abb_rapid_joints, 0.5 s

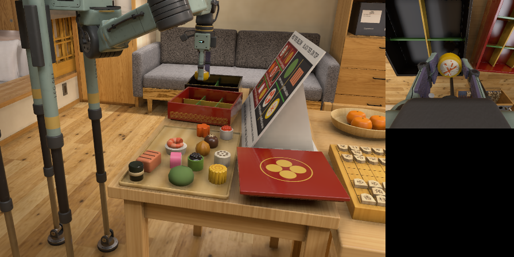R joints 40 107 -77 130 112 -89 91, 531 168 853, -1 0 -100, 0 -100 0, 50. Torso joints 559. Base. Camera 751 -1067 1133, -18 91 -37, 98 21 2
MoveAbsJ [39.9,107.4,-76.5,129.5,112.4,-89.1,91.3], vmax, fine, tool0;
g_MoveTo 50.2;
Set_torso [558.7];
Set_base [0.0,0.0,0.0];

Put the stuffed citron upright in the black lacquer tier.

MoveAbsJ [37.7,105.0,-82.4,131.0,106.7,-85.8,93.6], vmax, fine, tool0;
g_MoveTo 46.9;
Set_base [-0.1,0.0,0.0];
